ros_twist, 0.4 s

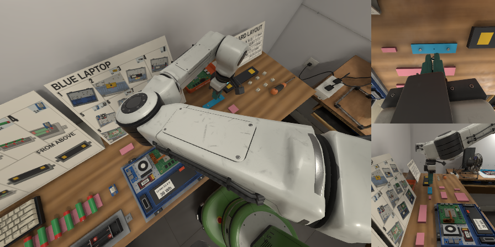R 691 -157 69, 0 0 -100, 17 -99 0, 7. Base. Head -35 68. Camera 489 162 568, 31 -22 -93, -57 -82 0

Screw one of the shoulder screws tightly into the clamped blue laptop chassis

twist: {linear: {x: -0.046, y: 0.175, z: 0.053}, angular: {x: 0.00, y: 0.00, z: 1.17}}
gripper: {position: 0.000}
cmd_vel: {linear: {x: 0.000, y: 0.000}, angular: {z: 0.000}}
head: {pan: 0.00, tilt: 0.00}
